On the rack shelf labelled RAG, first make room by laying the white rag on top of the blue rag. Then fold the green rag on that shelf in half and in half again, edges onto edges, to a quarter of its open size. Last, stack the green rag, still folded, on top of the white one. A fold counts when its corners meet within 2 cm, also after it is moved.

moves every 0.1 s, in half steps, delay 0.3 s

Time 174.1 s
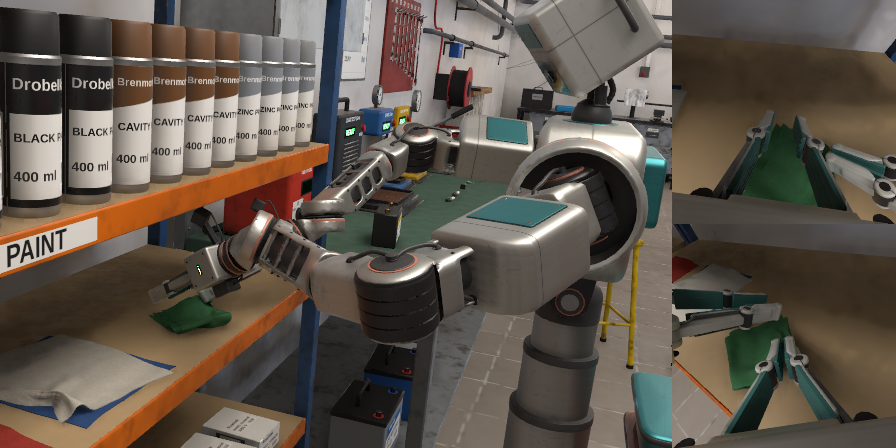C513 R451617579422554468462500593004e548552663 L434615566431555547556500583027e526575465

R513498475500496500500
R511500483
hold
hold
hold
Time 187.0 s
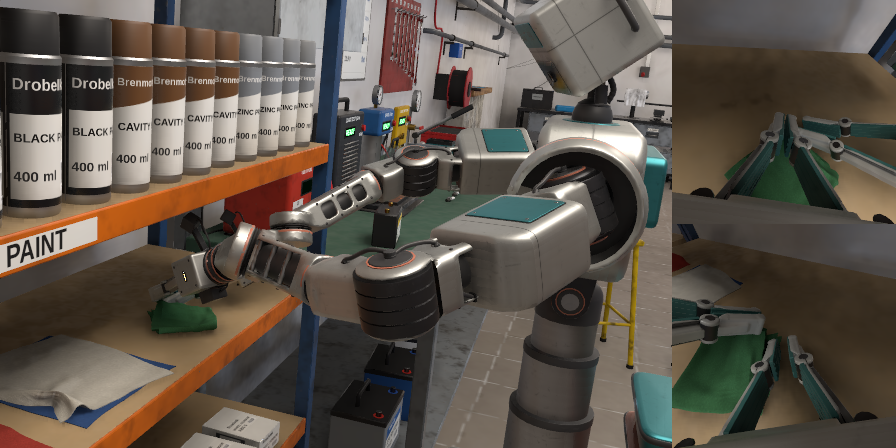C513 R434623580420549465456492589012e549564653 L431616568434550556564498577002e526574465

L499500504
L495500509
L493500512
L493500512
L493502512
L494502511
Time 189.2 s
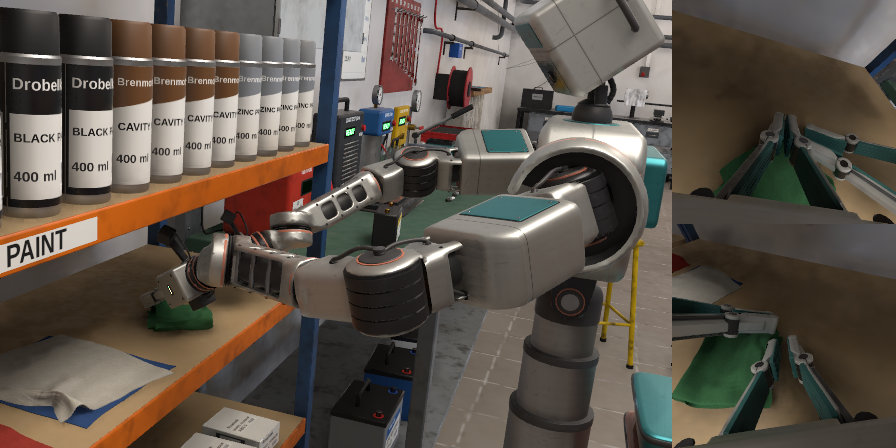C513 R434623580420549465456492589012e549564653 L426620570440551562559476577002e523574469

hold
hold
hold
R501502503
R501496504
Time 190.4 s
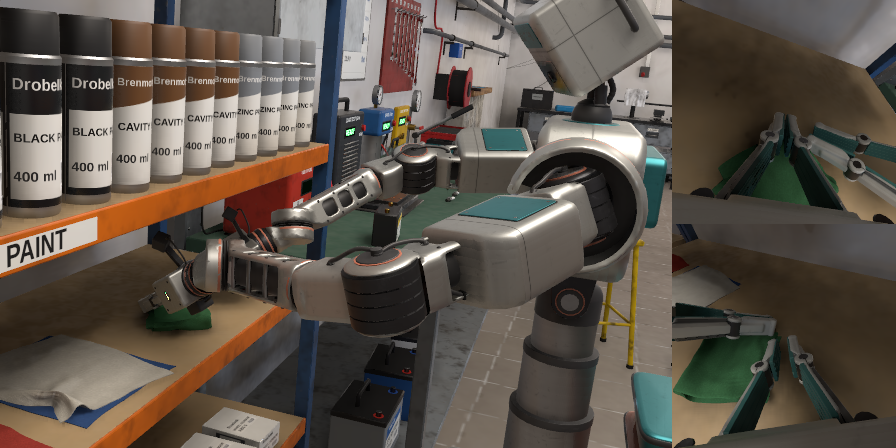C513 R435621584420550466456492590012e549562658 L426622571441551563558473577002e523575470

R570476540493530491504e502452552
R572478541493532491500e503452544
R569480540493530489500
R551488529495522492500
hold
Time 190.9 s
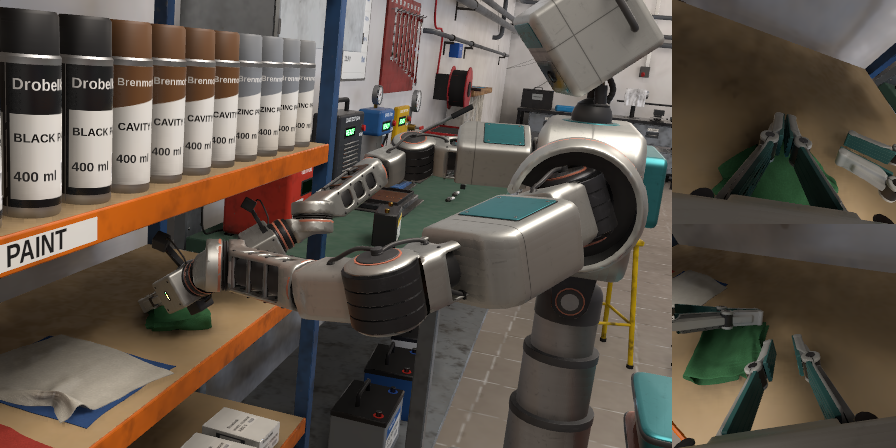C513 R444618590418552475469496595026e549556668 L426622571441551563558473577002e523575470

hold
R504500501501502498500
hold
hold
hold
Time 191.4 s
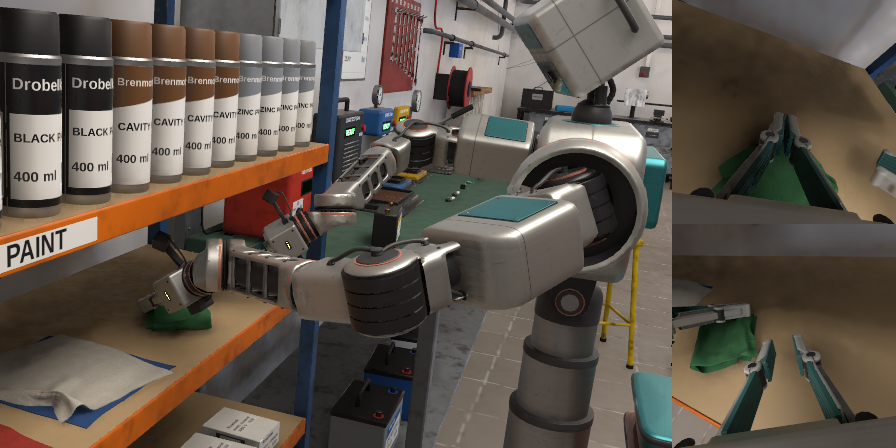C513 R453615596418555485482500598027e549551673 L426622571441551563558473577002e523575470

R477504477503488503495
R452508455504478506489
R434512436507468509500
R429514432507464509487
R435518438505468508500
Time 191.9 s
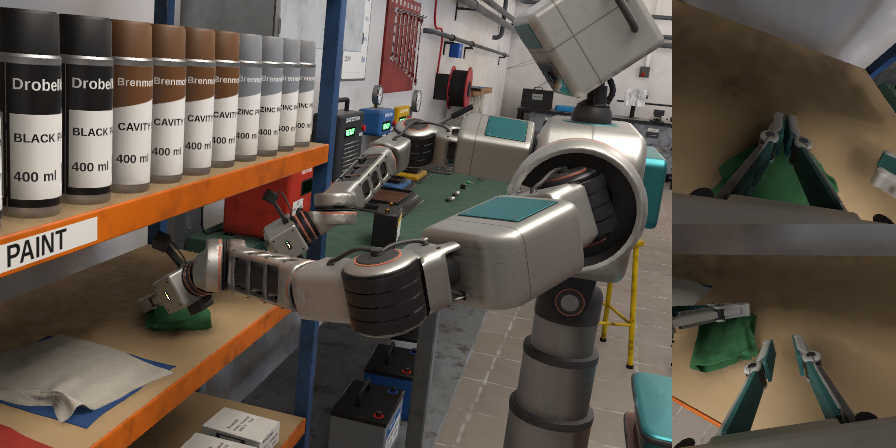C513 R453615595418556484481500598027e549551672 L426622571441551563558473577002e523575470

R444520450504474508500e499534434
R460522464502484507500
R473524480
R486522491
R494520498
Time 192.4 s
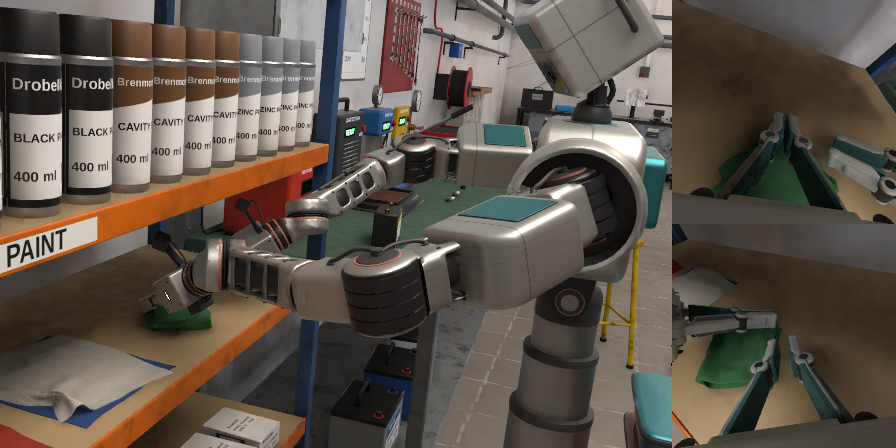C513 R440618583421553470461494592013e548559661 L426622571441551563558473577002e523575470

R498516499
hold
R500506500
hold
hold
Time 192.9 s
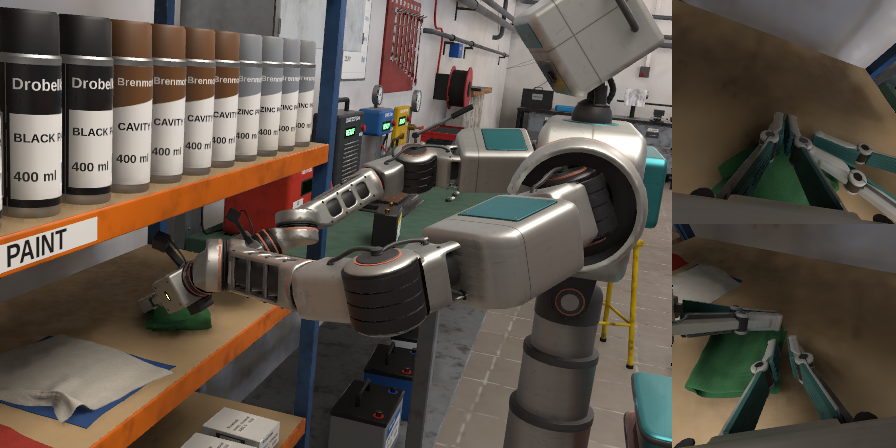C513 R437622580421551467458493591013e549563656 L426622571441551563558473577002e523575470

L498498499500500500505
L498498499500500500507
L497496497
L497496497500500500505
L497496497
L497496497500500500503
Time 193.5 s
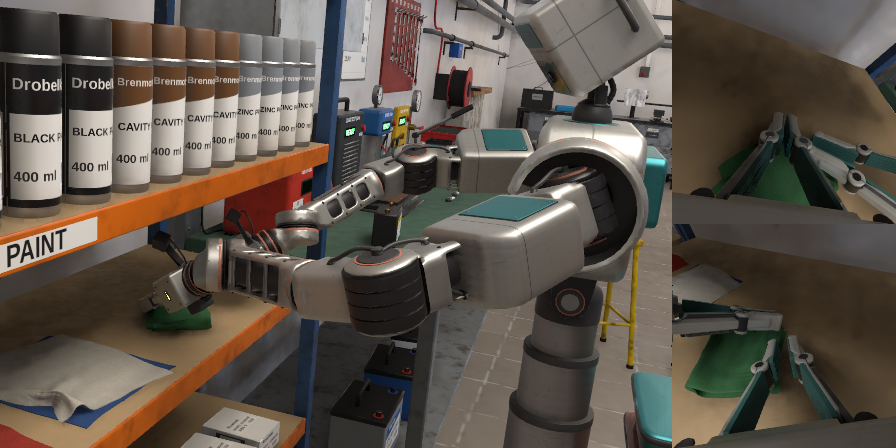C513 R437622580420551467458493591013e549563656 L426622571441551563558473577007e523575470

L499492497495498502500
L501486496489498507503
L506480496483496511500
R500506500 L508478495483496513505
L514478490480496514500
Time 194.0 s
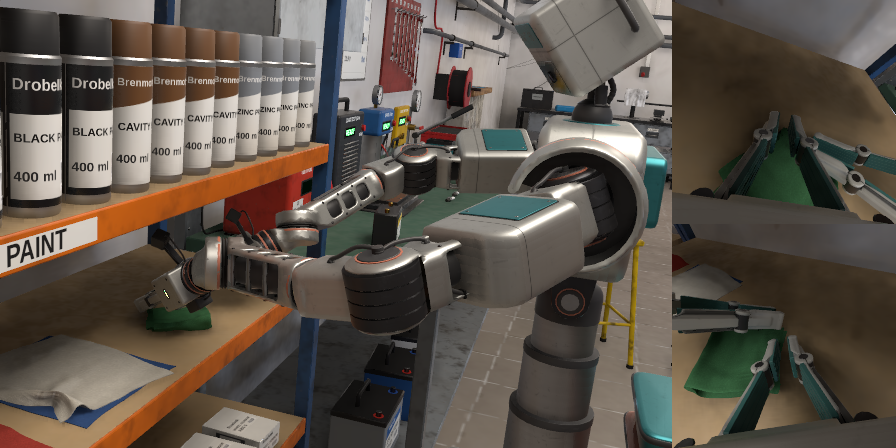C513 R437622580420551467458493591013e549563656 L425621570441551562558473577015e523574470

L519478488480496514505
L523478485477494515500
L524478485479494516500
L517484489485496512500
hold
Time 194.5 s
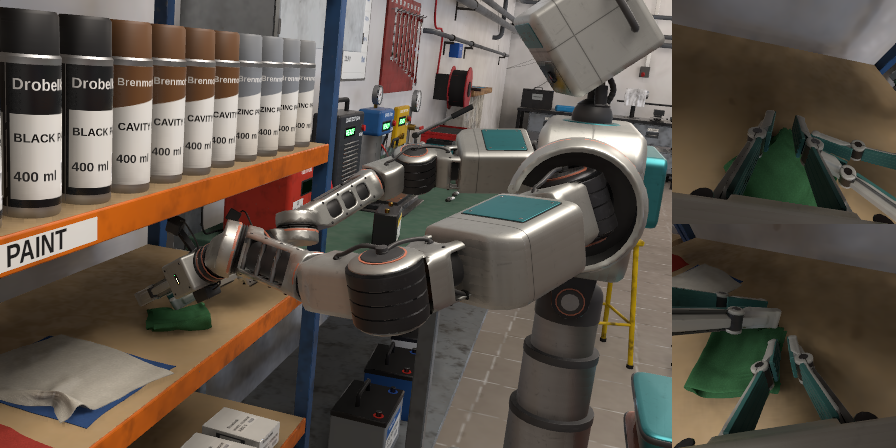C513 R437622580420551467458493591013e549563656 L428617569435553554558488581028e524574468

L503498497
hold
hold
hold
L505500487500484500500
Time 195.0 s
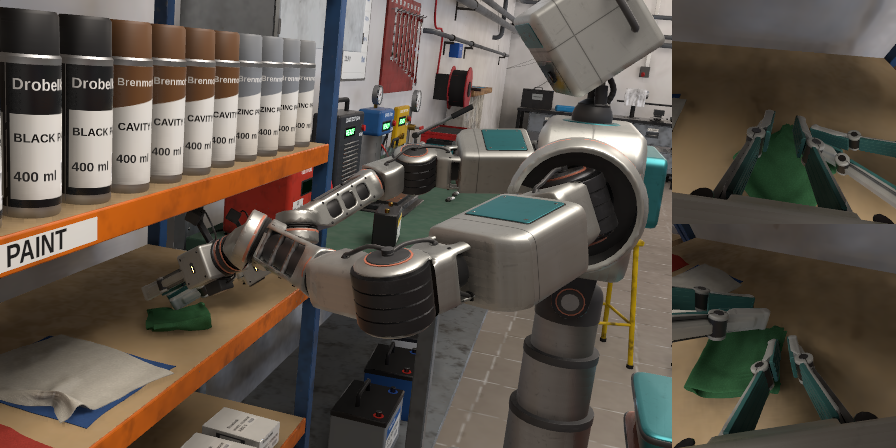C513 R437622580420551467458493591013e549563656 L431614567430553548556500583028e525573466

L512498472500468500500
L518498462500454500500
L519494458500448500500
L521496461503448499500
L521496465504448499500
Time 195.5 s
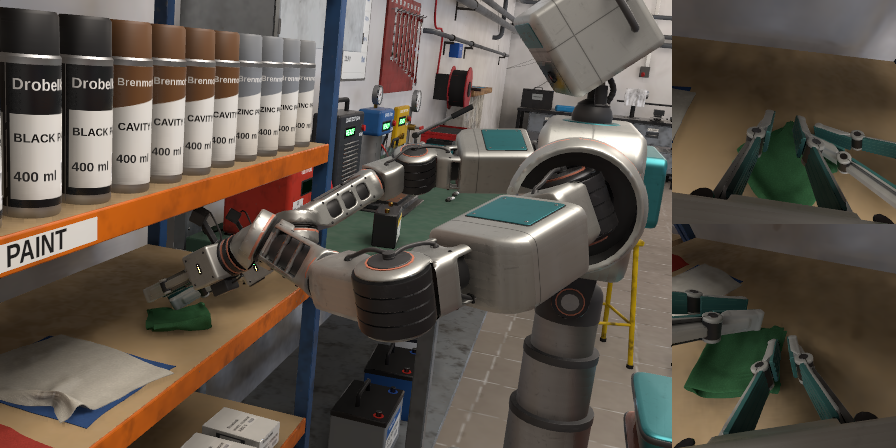C513 R437622580420551467458493591013e549563656 L432614564426553540548500588028e525574466

L524500470507448498500
L524502475510448497500
L526506480510448495500
L526506480511448493500
L528506482511448493500
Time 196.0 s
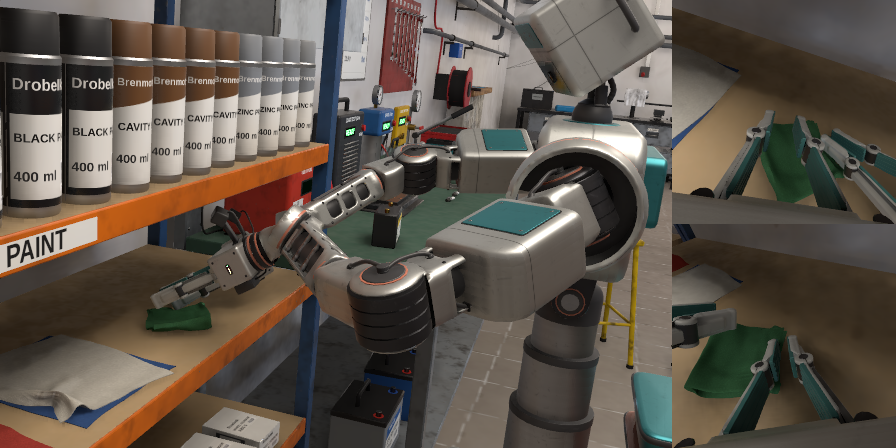C513 R437622580420551467458493591013e549563656 L437613557417553514514497599028e525579469

L528506482510452495500
L519504488508464496500
hold
hold
hold
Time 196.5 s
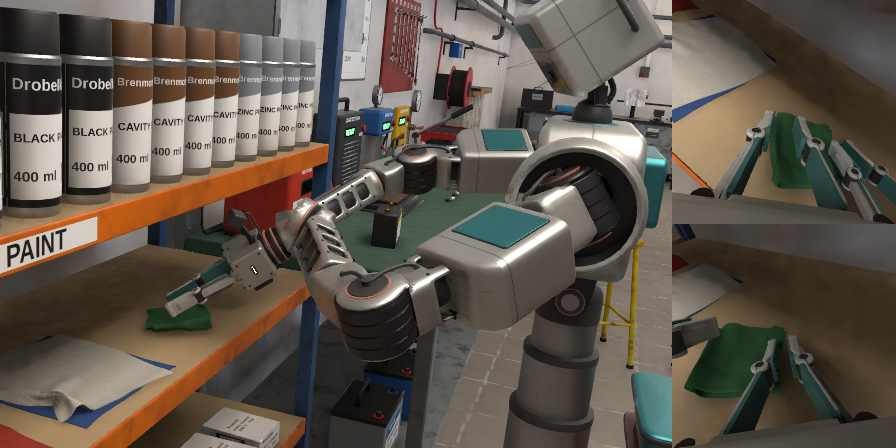C513 R437622580420551467458493591013e549563656 L443614553418556490480489597028e521586479

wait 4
L498502499
hold
hold
L498514499501500498503
L498526499501500498504
L498536499499500497500
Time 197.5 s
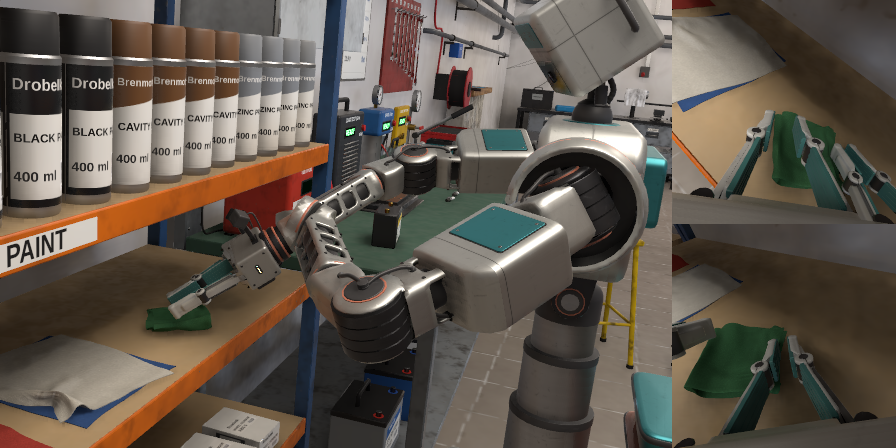C513 R437622580420551467458493591013e549563656 L443614552419557485474488596028e521588482

L500536500499500497500
L500530500
L500524500
L498522499
L498520499
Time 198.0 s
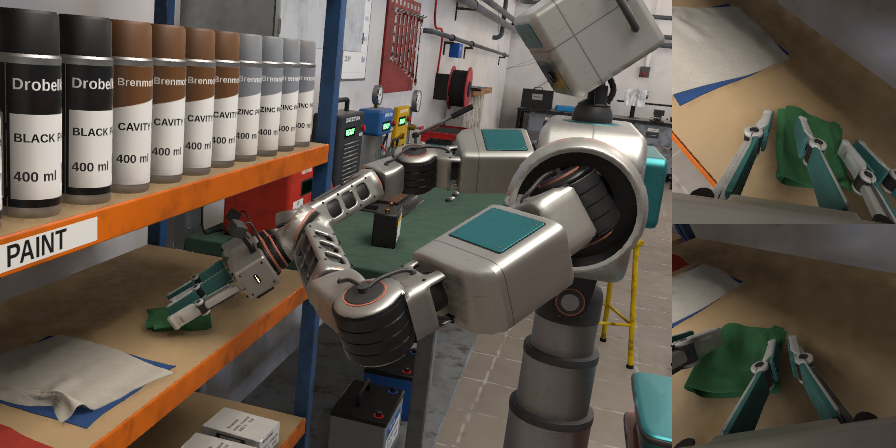C513 R437622580420551467458493591013e549563656 L443619552420558485474489596032e521589482

L500514500
L500508500
hold
hold
L499508502497502497496
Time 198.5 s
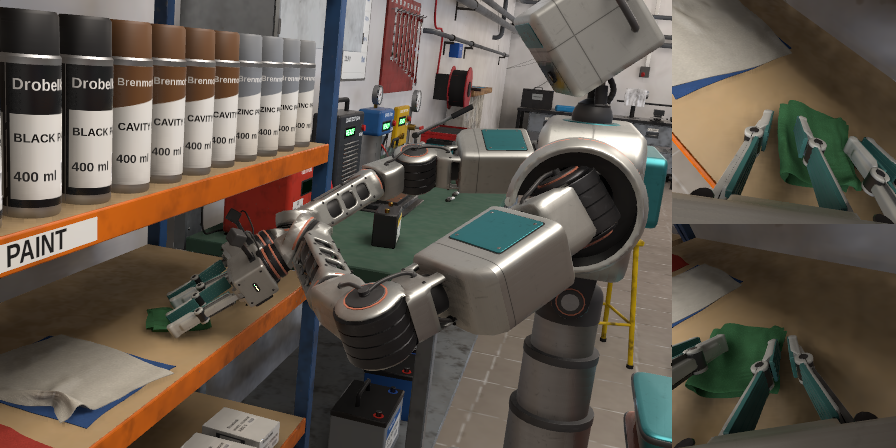C513 R437622580420551467458493591013e549563656 L443622552420558485474489596031e522591482

L498508506495502496490
L497508508495500496500
L497508509497500497482
L496506511
L497504509498500499493
L498504510
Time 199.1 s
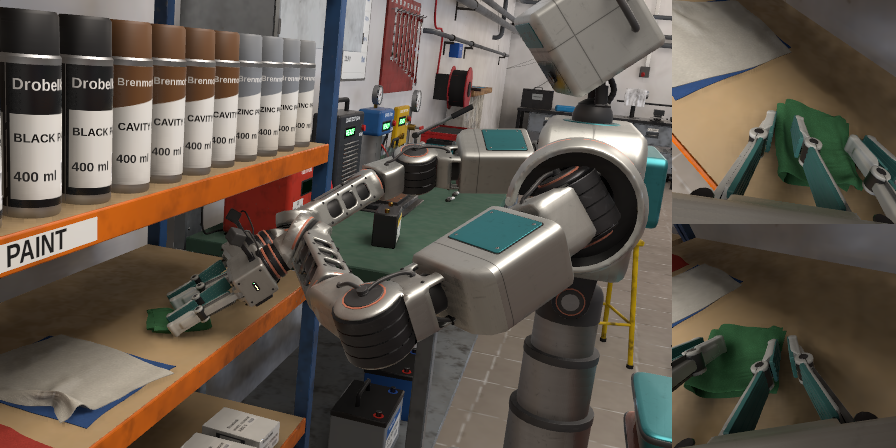C513 R437622580420551467458493591013e549563656 L443623553420558484474492596017e521591483

L497504509
L497504509501500498495
L497504509
hold
hold
